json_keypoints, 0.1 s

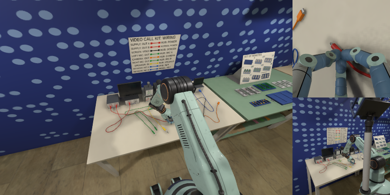R 441 -149 18, -28 -63 -72, 30 66 -69, 1, tips 0 -8 146, 8 3 143, -7 4 143. Base. Head -14 44. Camera 53 190 731, 70 -17 -69, -24 -97 0
{"arm": {"points": [475.3, -73.5, 104.3, 438.2, -156.1, 24.9, 444.3, -142.6, 10.7], "thumb": [0.0, -8.4, 146.2], "index": [7.9, 3.1, 143.0], "middle": [-6.9, 3.5, 143.0]}, "base": [0.0, 0.0, 0.000], "head": [-0.244, 0.767]}

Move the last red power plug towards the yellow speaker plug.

{"arm": {"points": [475.3, -73.5, 105.3, 437.1, -158.5, 28.5, 445.4, -140.1, 9.0], "thumb": [0.0, -18.4, 147.2], "index": [15.9, 9.1, 147.0], "middle": [-15.9, 9.5, 147.0]}}
